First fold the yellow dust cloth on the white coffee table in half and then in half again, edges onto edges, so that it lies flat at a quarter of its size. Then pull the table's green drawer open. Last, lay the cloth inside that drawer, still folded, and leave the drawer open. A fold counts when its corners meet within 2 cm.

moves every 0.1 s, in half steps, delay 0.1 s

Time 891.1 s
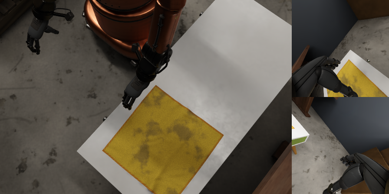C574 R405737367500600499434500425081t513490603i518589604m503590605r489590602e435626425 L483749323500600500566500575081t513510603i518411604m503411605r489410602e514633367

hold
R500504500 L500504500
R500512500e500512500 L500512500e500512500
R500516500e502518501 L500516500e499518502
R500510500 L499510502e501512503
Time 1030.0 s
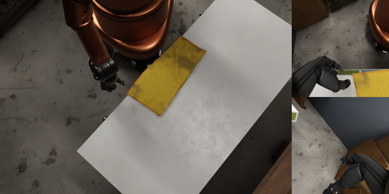C574 R367742419501600500434500425081t513490603i518589604m503590605r489590602e382621453 L465783342556583502583444504018t513482604i513439605m506464562r491466556e450664373

L523508489494484500500
L530508487493480502500
L537508486491476501500e520508486
L546510484490472499500
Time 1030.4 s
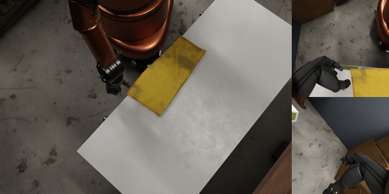C574 R367742419500600500434500425081t513490603i518589604m503590605r489590602e382621453 L472785339555583506581445520018t513482604i513439605m506464562r491466556e455665370

L554512485489466496500
L566514487489462496500
L575512491487460493500
L585512494488456492500
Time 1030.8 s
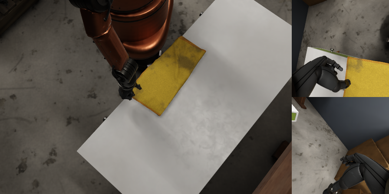C574 R367742419500600500434500425081t513490603i518589604m503590605r489590602e382621453 L486788336556582514570445546018t513482604i513439605m506464562r491466556e462667366

L596512500489452488500
L604512511492448487500e542516483
L610510524493444485500e552514480
L614508536496442482500e550512484
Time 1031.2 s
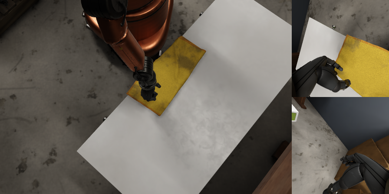C574 R367742419501600500434500425081t513490603i518589604m503590605r489590602e382621453 L505790338555578528545444569018t513482604i513439605m506464562r491466556e469669363

L615506552498440480500e557514484
L615504566501436479500
L611502582505432480500
L602500596507430481500
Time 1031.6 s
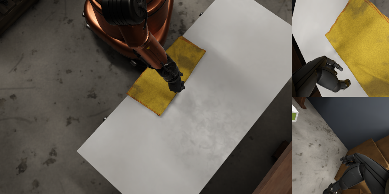C574 R367742419500600500434500425081t513490603i518589604m503590605r489590602e382621453 L530792352547570553499440580018t513482604i513439605m506464562r491466556e482672360

L588498605510428484500e566514494
L572496615513426488500e569512497
L554494617512424489500e566510500
L535494616513424492500e563510503
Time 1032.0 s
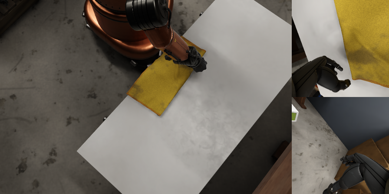C574 R367742419500600500434500425081t513490603i518589604m503590605r489590602e382621453 L548790380512560579446437556018t513482604i513439605m506464562r491466556e500676358

L519494615512422496500e566512506
L504494601511422500500e569508510
L492496588508424501500e567510513
L483498577503424503500e569506516
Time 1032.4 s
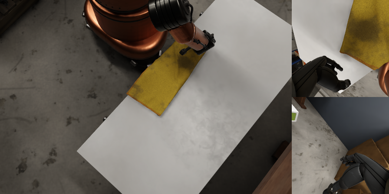C574 R367742419501600500434500425081t513490603i518589604m503590605r489590602e382621453 L549789401471554579426435517018t513482604i513439605m506464562r491466556e511678360

L479500560499426504500e564508518
L476500543496426505500e562508522
L480502527492428506500e562504524
L486506514488432504500e559504525
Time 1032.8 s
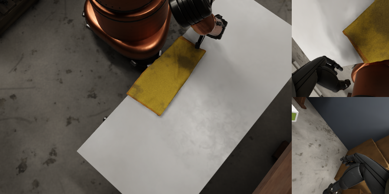C574 R367742419500600500434500425081t513490603i518589604m503590605r489590602e382621453 L542789412431553550431432475018t513482604i513439605m506464562r491466556e526679364

L494504504485434501500e555502526
L504502495482438498500e550498526
L514504490480444495500e548500527
L524504487479448495500e547500529
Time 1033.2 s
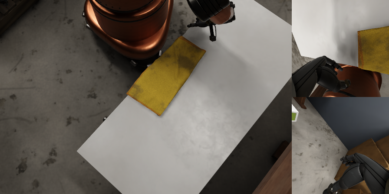C574 R367742419500600500434500425081t513490603i518589604m503590605r489590602e382621453 L541790411417556505448428454018t513482604i513439605m506464562r491466556e538680369

L530502487477450492500e544502531
L536500489481454489500e539500529
L539498491481460487500e532496524
L541498491481464487500e528498523
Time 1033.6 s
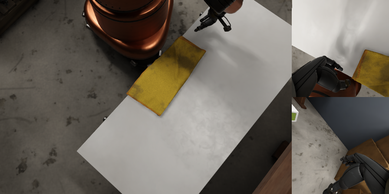C574 R367742419500600500434500425081t513490603i518589604m503590605r489590602e382621453 L550791406429560463462423449018t513482604i513439605m506464562r491466556e549680377

L542496496483468488500e526498522
L540494499486472486500e524498521
L538494501488476487500e519498517
L534494501491480490500
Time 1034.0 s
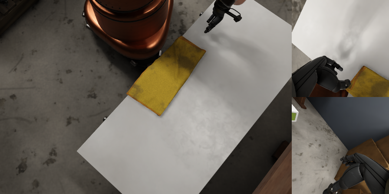C574 R367742419500600500434500425081t513490603i518589604m503590605r489590602e382621453 L559790405445561443465421450018t513482604i513439605m506464562r491466556e554680382

L529496502493486491500
L521496501494490492500
L514496503496492494500
hold
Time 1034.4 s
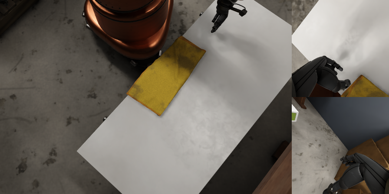C574 R367742419500600500434500425081t513490603i518589604m503590605r489590602e382621453 L564789405453561436465421450018t513482604i513439605m506464562r491466556e556679384

L502500501
hold
hold
L478504501
L454512499500502500500
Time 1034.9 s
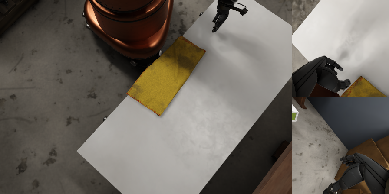C574 R367742419500600500434500425081t513490603i518589604m503590605r489590602e382621453 L565789405454561435465420450018t513482604i513439605m506464562r491466556e557679384

L439518498500504500500
L431520497500504500500
L431520497500504500500
L436518496500504500500
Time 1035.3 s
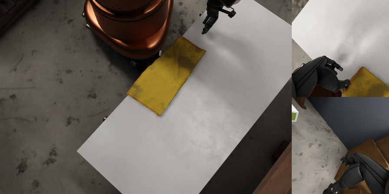C574 R367742419500600500434500425081t513490603i518589604m503590605r489590602e382621453 L552793405453561436464420451018t513482604i513439605m506464562r491466556e553683381

L445516500500504500500
L461510501
L479506499
hold
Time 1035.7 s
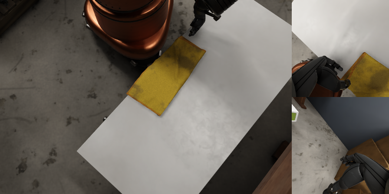C574 R367742419500600500434500425081t513490603i518589604m503590605r489590602e382621453 L540796404451561437463420452018t513482604i513439605m506464562r491466556e548687378

hold
hold
L498494499512480496500t500508500i500492500
L496490499524458492500
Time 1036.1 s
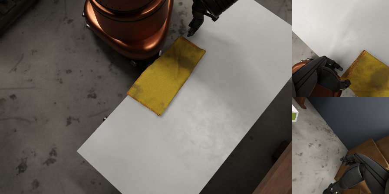C574 R368742419500600500434500425081t513490603i518589604m503590605r489590602e382621453 L539796404456564437465423447020t513483604i513437605m506464562r491466556e546686376

L495490496531446490500
L495492496533442491500
L493492495533442491500
L493494495535442491500e459464471
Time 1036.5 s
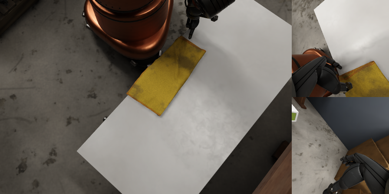C574 R367742419500600500434500425081t513490603i518589604m503590605r489590602e382621453 L540795404484579441485439423029t513489604i513431605m506464562r491466556e542680372

L493498491537442498500e473468482
L493500489538446507500e524460511
L495504490542446513500
L498508487541448515500
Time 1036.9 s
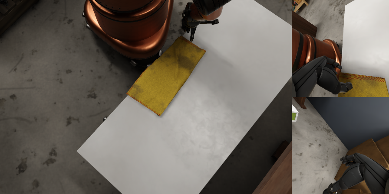C574 R367742419501600500434500425081t513490603i518589604m503590605r489590602e382621453 L538795403504593464521464409030t513490604i513431605m506464562r491466556e539672369

L500510483541448517500e606516595
L497514484539448516500e587544595
L498512489533456516500e559554578
L496508492525466513500e535550557
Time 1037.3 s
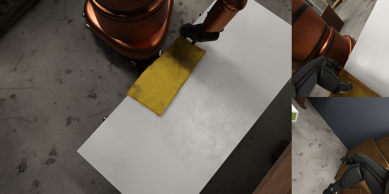C574 R367742420500600500434500425081t513490603i518589604m503590605r489590602e383621453 L538798400501600494558494419030t513490604i513431605m506464562r491466556e560675388

L495504496516480508500e516532531
hold
L500500500
hold
hold
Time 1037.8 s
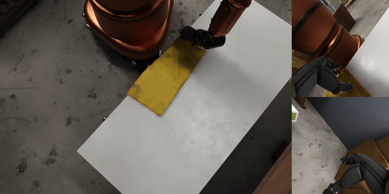C574 R367742419500600500434500425081t513490603i518589604m503590605r489590602e383621453 L537799399497600504568505427030t513490604i513431605m506464562r491466556e565682396

hold
L501506503492498493500
L503512503486498486500
L501514503491498490500
L500514500
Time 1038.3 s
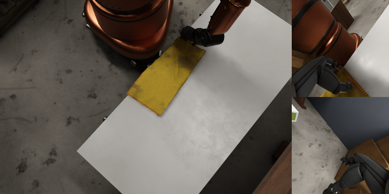C574 R367742419500600500434500425081t513490603i518589604m503590605r489590602e383621453 L538801400502600498569498427030t513490604i513431605m506464562r491466556e565681395

L502514501
L502512501
L500506500
hold
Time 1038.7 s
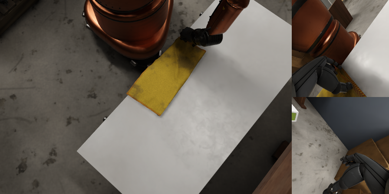C574 R367742419500600500434500425081t513490603i518589604m503590605r489590602e382621453 L538804400503600498569496428030t513490604i513431605m506464562r491466556e564683395

L500502500
hold
Li500500501
L498504499
L499506497
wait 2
L501508496t500506500i500493500
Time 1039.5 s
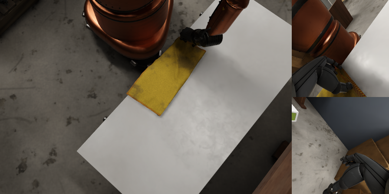C574 R367742420500600500434500425081t513490603i518589604m503590605r489590602e382621453 L538804400502600498569497427029t513490604i513432606m506464562r491466556e564683395

L504508495498498499500t500512500i500485499
L504508495i500483499
L503508497498496499500t500507500i500483498
L503506497i500489498
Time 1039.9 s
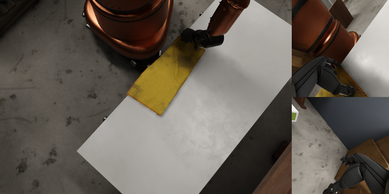C574 R367742419500600500434500425081t513490603i518589604m503590605r489590602e382621453 L539804399502600498570497428046t513500604i512419605m506464562r491466556e565684396

L503504497498498499500
L505504498
L505504498500498500500i501501500
L503504497i501503501
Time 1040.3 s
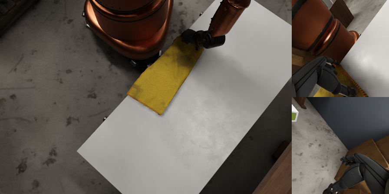C574 R367742419501600500434500425081t513490603i518589604m503590605r489590602e383621453 L540804398502600498571498430052t512502604i512411603m506464562r491466556e565684397

L503502497498498499500i500505501
Li500506502
Li500507502
Li500508502
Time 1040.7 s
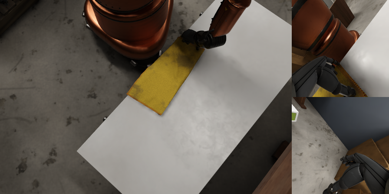C574 R367742419500600500434500425081t513490603i518589604m503590605r489590602e382621453 L540804398502600498572497430051t512502604i512413604m506464562r491466556e565684397

L503504499i501509502
Lt501501500i501509501
hold
Li501509501
hold
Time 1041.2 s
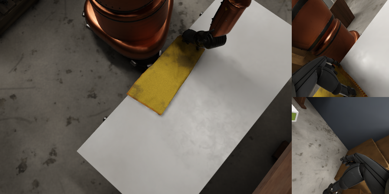C574 R367742420501600500434500425081t513490603i518589604m503590605r489590602e382621453 L540804398501600498572498430049t513502604i513418605m506464562r491466556e565684397

Li500507502
hold
Li501507502
Lt500499500
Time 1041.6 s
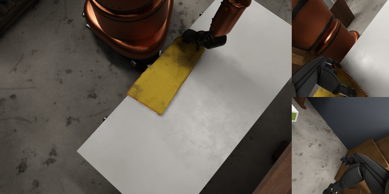C574 R367742420501600500434500425081t513490603i518589604m503590605r489590602e383621453 L540804398501600498571498430049t513503604i512419605m506464562r491466556e565684397

hold
hold
L501506498499500497500
Li501506501
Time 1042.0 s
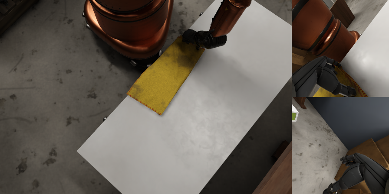C574 R367742420501600500434500425081t513490603i518589604m503590605r489590602e382621453 L540804398501600499572498430048t513502604i513420606m506464562r491466556e565684397

hold
L503504499496500494500
L503502499491500490500i500506500
L501502498
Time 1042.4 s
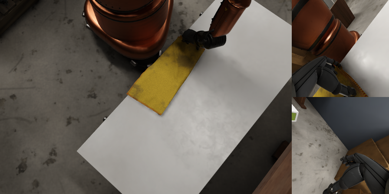C574 R367742420500600500434500425081t513490603i518589604m503590605r489590602e382621453 L540804398503600498571496430048t513502604i513420606m506464562r491466556e565683396

Li500506500
L503504499
Li500503501
Li501503501
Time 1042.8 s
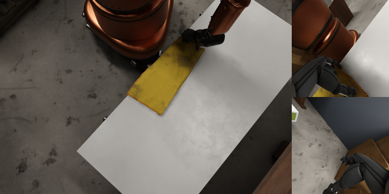C574 R367742419500600500434500425081t513490603i518589604m503590605r489590602e382621453 L540803398505600496571494430047t513502604i512422605m506464562r491466556e565682396

Li501502501
hold
Lt500496500
Lt502483500
Lt503473500
hold
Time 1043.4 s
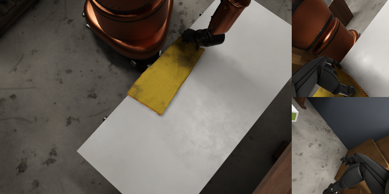C574 R367742419500600500434500425081t513490603i518589604m503590605r489590602e382621453 L540803398505600496571494430041t514496605i512421606m506464562r491466556e565682396

hold
hold
hold
hold
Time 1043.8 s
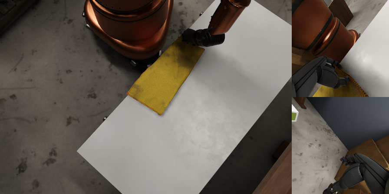C574 R367742419501600500434500425081t513490603i518589604m503590605r489590602e382621453 L540803398505600496571494430019t516474604i512421606m506464562r491466556e565682396

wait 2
L503508497502500505500
L503512497509500510500
L503510499506500506500
L500510500
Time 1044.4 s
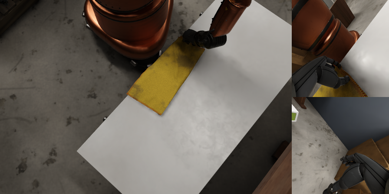C574 R367742420501600500434500425081t513490603i518589604m503590605r489590602e382621453 L540804397500600500572500430018t516473604i513422606m506464562r491466556e565685397

Lt500501501
hold
hold
hold
